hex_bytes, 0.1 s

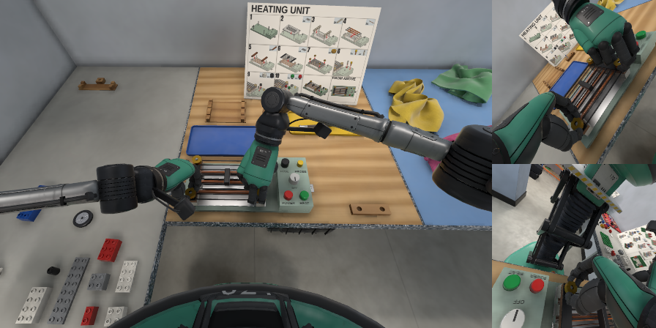R 38 493 258, 0 100 -1, -39 -1 -92, 17, tips 15 32 124, 24 64 125, 5 63 125, -10 43 56, -22 42 51. L -139 492 257, 0 100 2, -40 2 -92, 17, tips 16 -32 124, 24 -64 125, 6 -64 125, -10 -43 56, -22 -42 51. Base. Head 0 52. Camera 1363, 0 82 57, 100 0 0

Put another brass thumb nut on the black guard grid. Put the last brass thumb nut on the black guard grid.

8068088037FC7FD998FB58008008008008008008008008008008008008008008008008008007E981199FF9F800800800800800800800800800800800800800800800800800800800800
